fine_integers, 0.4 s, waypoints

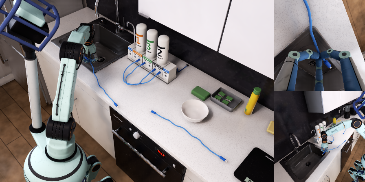R 358 438 961, -1 7 -100, -53 84 7, 3, tips 0 -9 133, 10 5 134, -8 3 133. Base. Camera -201 -886 2080, 41 58 -71, 81 -58 0
35814,43807,96050,-8651,30051,1115,274,0,-881,13279,951,507,13351,-798,301,13322,0,0,0

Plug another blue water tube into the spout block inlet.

43803,39722,96970,-1864,30989,1251,0,0,163,12489,-576,-365,12076,698,-449,12045,12,-1,0
